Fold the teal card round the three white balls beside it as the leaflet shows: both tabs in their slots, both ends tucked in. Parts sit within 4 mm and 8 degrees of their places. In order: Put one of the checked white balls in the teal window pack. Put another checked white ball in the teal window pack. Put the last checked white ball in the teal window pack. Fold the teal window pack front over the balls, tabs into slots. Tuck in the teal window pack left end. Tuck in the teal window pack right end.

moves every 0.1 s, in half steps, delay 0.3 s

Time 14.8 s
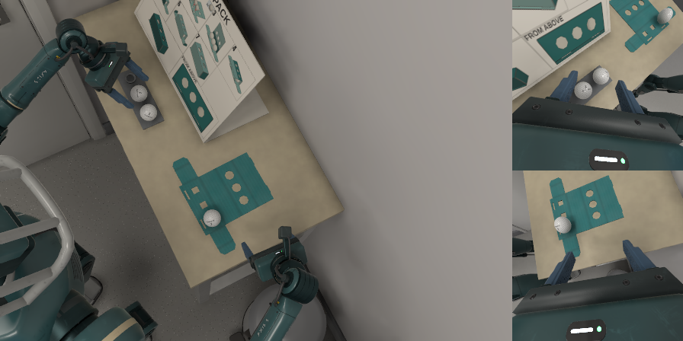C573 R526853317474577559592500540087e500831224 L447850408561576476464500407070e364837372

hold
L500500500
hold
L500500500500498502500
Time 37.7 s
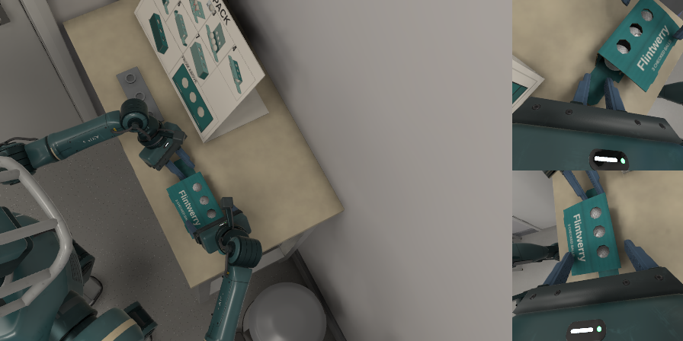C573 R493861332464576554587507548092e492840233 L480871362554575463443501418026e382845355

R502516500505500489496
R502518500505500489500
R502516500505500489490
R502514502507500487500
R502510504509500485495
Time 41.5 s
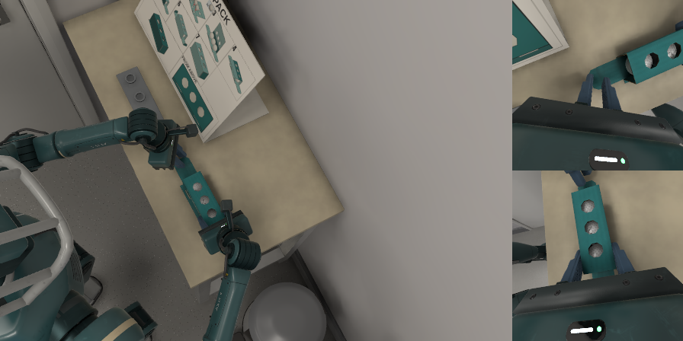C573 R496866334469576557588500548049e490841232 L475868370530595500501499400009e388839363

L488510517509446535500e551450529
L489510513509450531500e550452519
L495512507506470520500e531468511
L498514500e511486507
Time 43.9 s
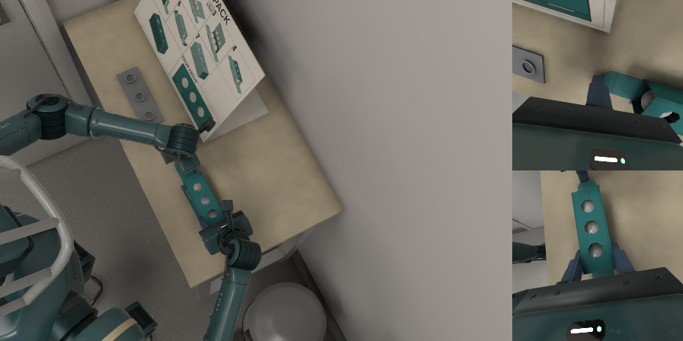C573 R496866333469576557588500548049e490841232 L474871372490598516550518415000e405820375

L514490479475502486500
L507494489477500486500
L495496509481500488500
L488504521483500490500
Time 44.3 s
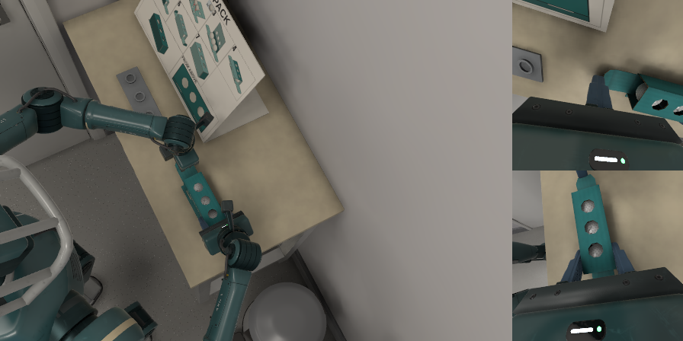C573 R496866333469576557588500548049e490841232 L475868369498600503550503414000e403819378

L488514521483500492500
L493522515485500491500
L497522508487500491500
L502514498489500493500
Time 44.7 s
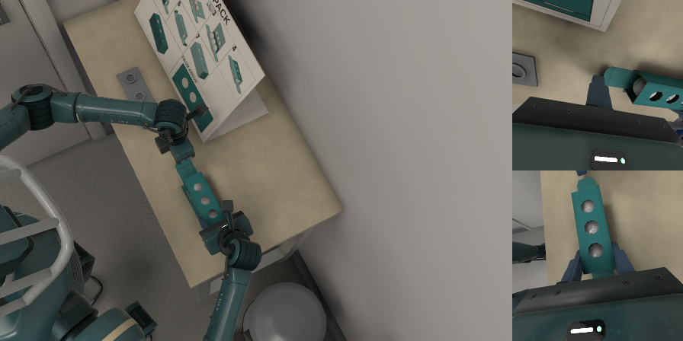C573 R496866333469576557588500548049e490841232 L474868372506599489550488414000e396820380

L505506491491500495500
L509498487494500497500
L509496487496500498500
L509496487496500498500
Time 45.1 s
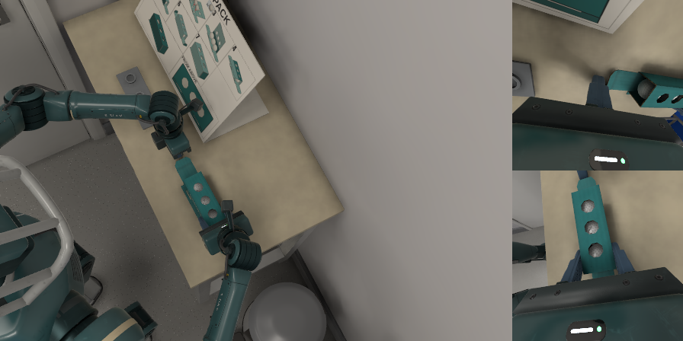C573 R496866333469576557588500548049e490841232 L473871373511598482549479416000e393822380

L509498485496500498500
L510488483496500498500
L512472481496500498500
L516464476
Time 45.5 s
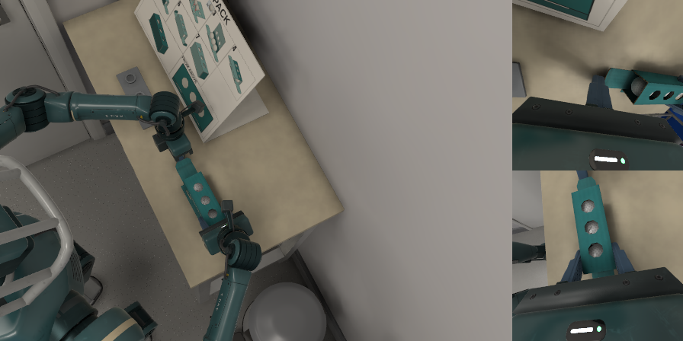C573 R496866333469576557588500548049e490841232 L475870370512597478549475416000e394823380

L517466472498500498500
L519474470
L519482470
L516486474
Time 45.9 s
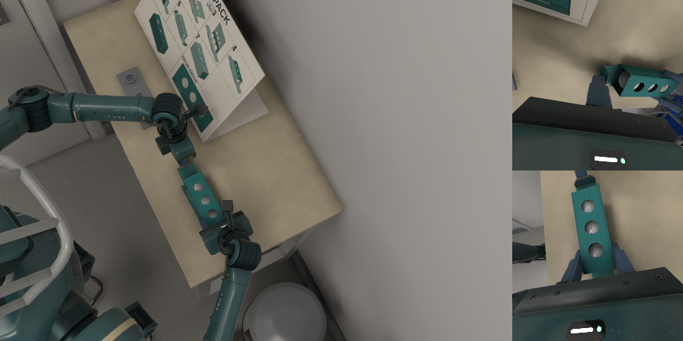C573 R496866333469576557588500548049e490841232 L478864365513596476548473417000e397821379

L509490487
L497490510491500495500
L483492532481500488511
L476498542475500486500
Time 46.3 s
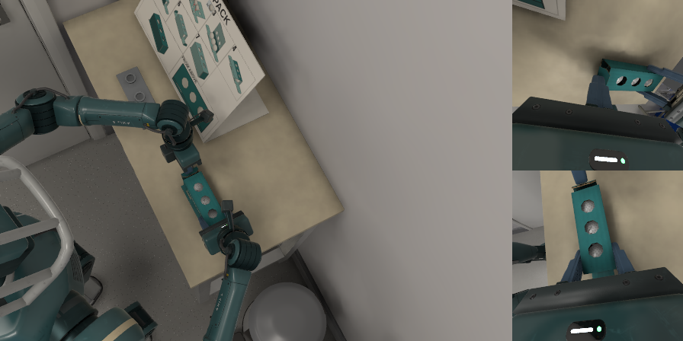C573 R496866333469576557588500548049e490841232 L481860360514596476548472417000e400821378

L477506538477500486519
L487510527483498490500
L491510515487500493500
hold
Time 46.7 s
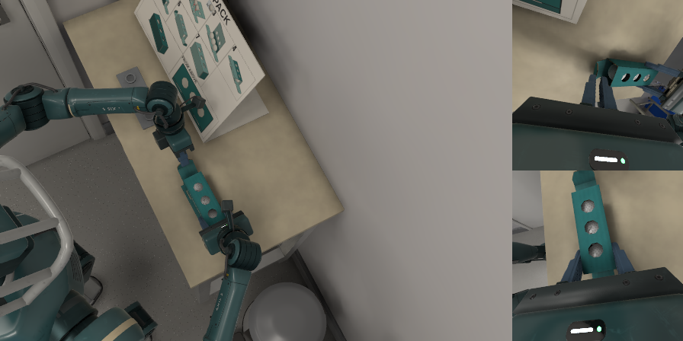C573 R496866333469576557588500548049e490841232 L477859367522590462545455423018e391823381

hold
hold
hold
hold
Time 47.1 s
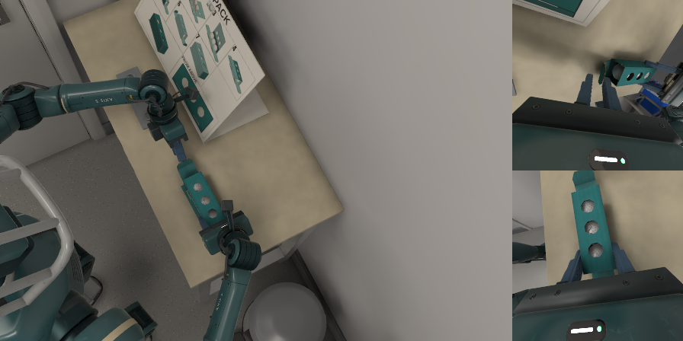C573 R496866333469576557588500548049e490841232 L476861369525587457543450425019e388824381

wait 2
L502512504496500498500
L502522504491500495500
L504522500491502495500
L505514493
L509506487496500498500
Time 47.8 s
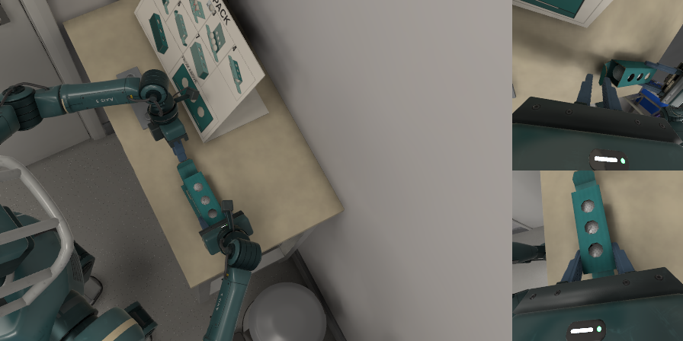C573 R496866333469576557588500548049e490841232 L476863369527585454542447427019e388825380

L511502485494500497500
L510504483492500497500
L510508481492500497500
L510512483492500497500
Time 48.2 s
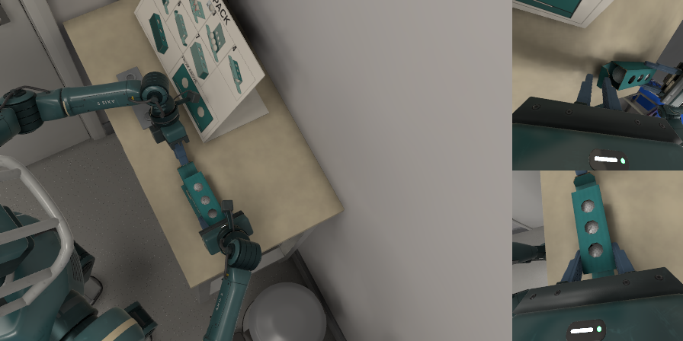C573 R496866333469576557588500548049e490841232 L478864367528582450541443429019e389826379

L509510485493500495500
L509506487493500495500
L507500487492500497496
L507494489
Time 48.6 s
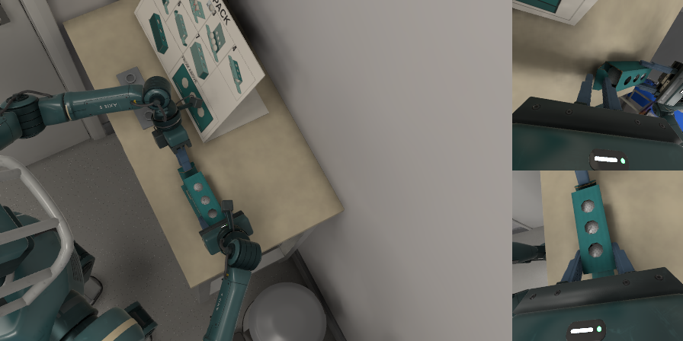C573 R496866333469576557588500548049e490841232 L480866363531578446539438432019e390828377

L507488489498500498497e503506494
L509484487
L507486487500500500496
L507486489496500498500
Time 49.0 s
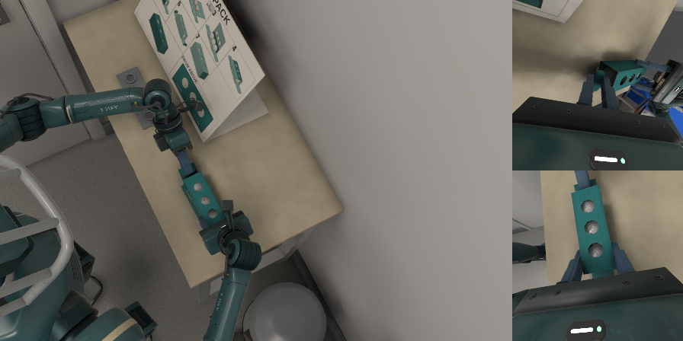C573 R496866333469576557588500548049e490841232 L481865361532575443537434434013e390829376

L507488491491500495500
L507488491489500495500
L509490487491500495505
R496510502496500498500 L509494485
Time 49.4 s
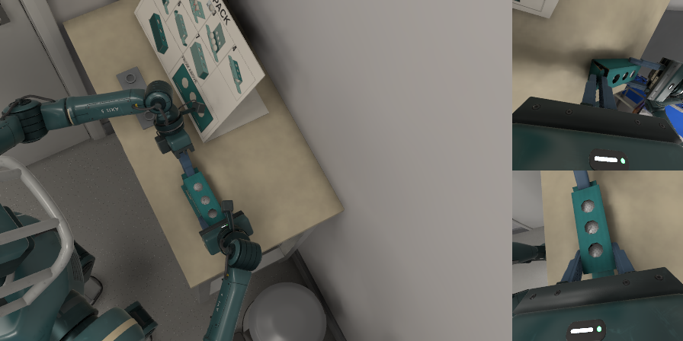C573 R496866333469576557588500548049e490841232 L482863359533574441537432436007e391829375

L507500489
L507500489
L505500489
hold
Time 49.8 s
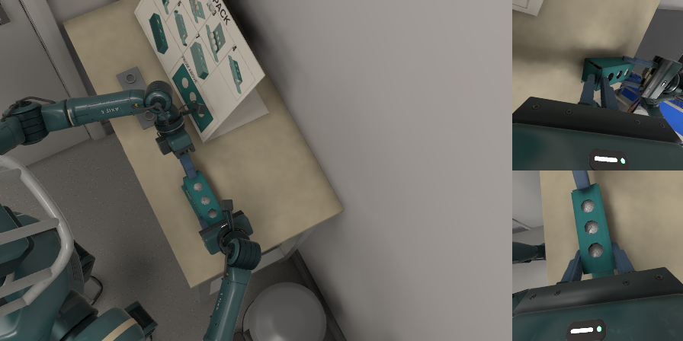C573 R496866334469577556588500548049e491841232 L483861357535571439535429438013e391830374

hold
hold
hold
hold
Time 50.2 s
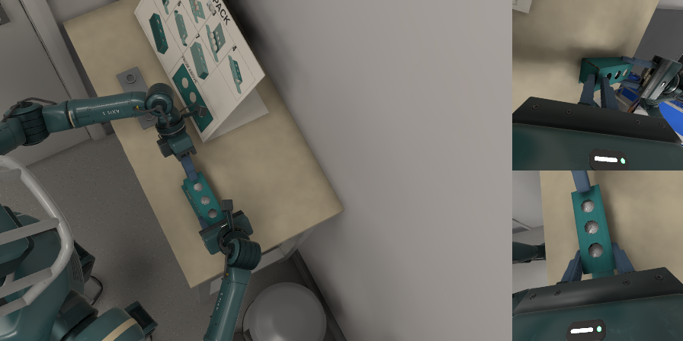C573 R496866334469577556588500548049e491841232 L484861356535571439535430438013e392830374

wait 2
R500506502500500500517 L500490500500500502500
R504500500 L500478500502500502500
R511482489 L505472493504500502500
R514466477 L510474483504500502500
R517460470 L515482472504500502500
R519460470498502500500 L517492466504500504500
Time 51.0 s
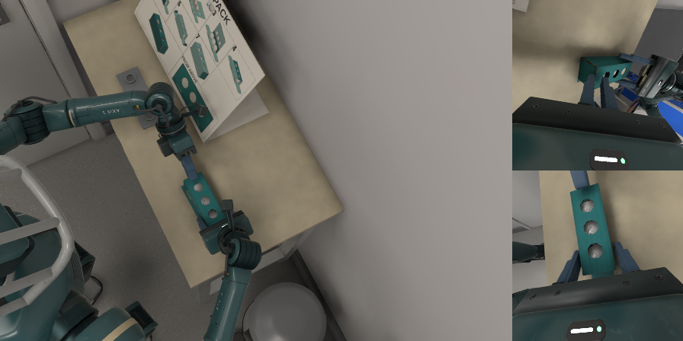C573 R497866333469577556588500548066e491840232 L484858355534572440536431438012e392829375

R519474472490516501500 L519500466504500504500
R518490474482534502492 L519504468504500502500
R520500474476548500500e491502495 L517508470504500502500
R523502472472558501478e492506503 L514508475504500502500
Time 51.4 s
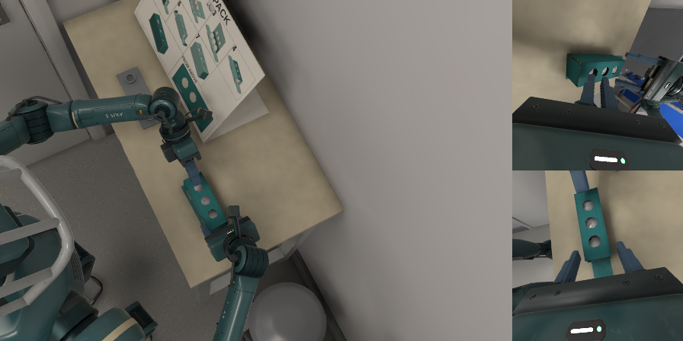C573 R501858327470577556589500546066e495837227 L487855349533575442537433435012e397828374

R523506468468562501500e495506511 L509512485
R521512468468562501465e498506516 L504516496
R521518468468560501500 L500516498
R519522468466562501469e518492518 L500516498
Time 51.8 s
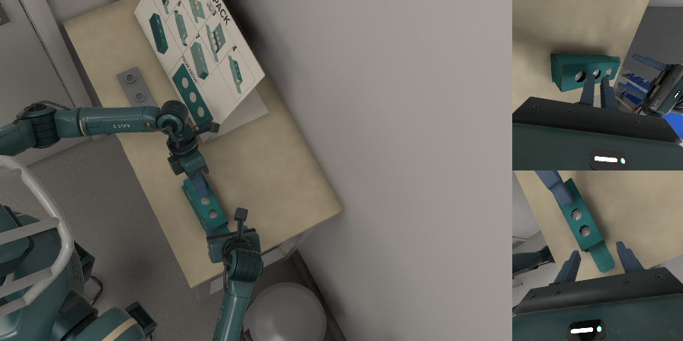C573 R504858322487586550599506516066e493837226 L491856344532577444538436433012e399828372

R515524472466562501500e536478519 L500518498
R516528474468562499477e544472522 L500522498
R512528479468562501500e541474530 L500522498
R510524481468562501488e538476539 L500522498
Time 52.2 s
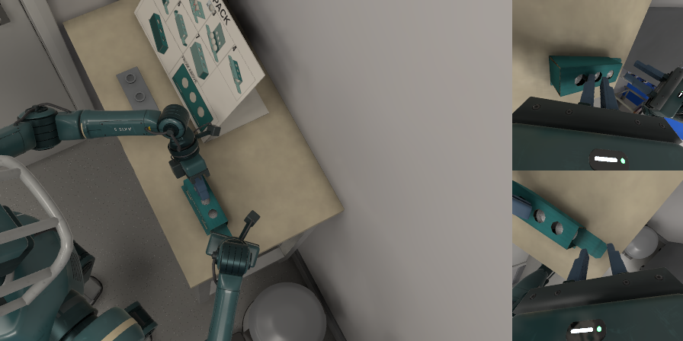C573 R509862314506596526593505463025e497836231 L491858343532576444538436433011e399828371

R506520483468562501500e534476545
R503520486470558501500e530478543
R501516494482536502500e519484528
R502514500e511490509
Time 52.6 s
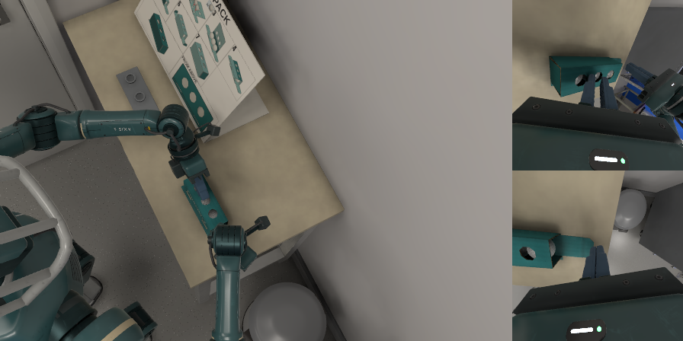C573 R511867309511599498566491426000e505831238 L491858343533576444537435434011e399828371

R500514502498502500500e508490499
R500516502e508492499
R500514504e506492499
R500512502e506494497
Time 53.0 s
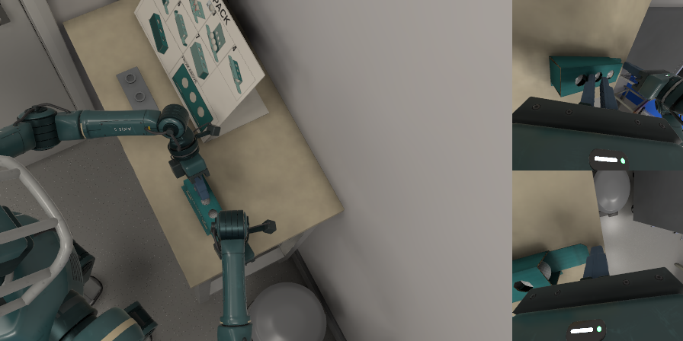C573 R511871308509598485549482414000e508828242 L491858343533576444537435434011e399828371

hold
R500510502
hold
hold
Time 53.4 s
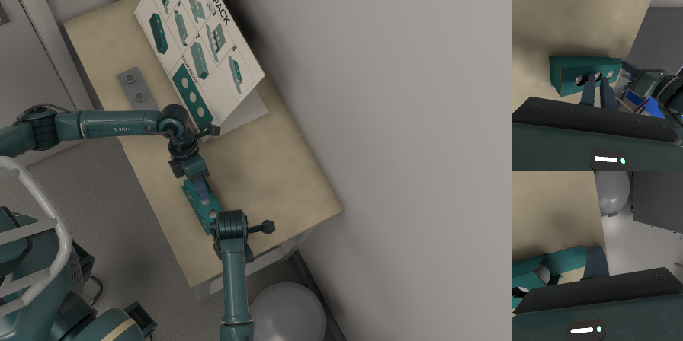C573 R511872308509598485548482414000e509826242 L491858343533576444537435433011e399828371

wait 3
R497508508
R493506513500502502500e505494508
R490504517e509490509
R491502515502502502500e507492509
R495496509e509492505
